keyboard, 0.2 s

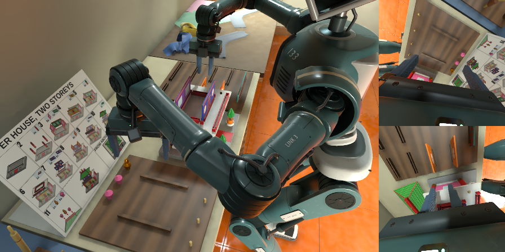R 57 578 989, 0 100 0, 95 0 -30, 30. L -117 515 498, 0 100 0, -100 0 9, 110. Base. Camera 749, 0 65 76, 100 0 0

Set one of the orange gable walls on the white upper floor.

R> a2 f26 w38
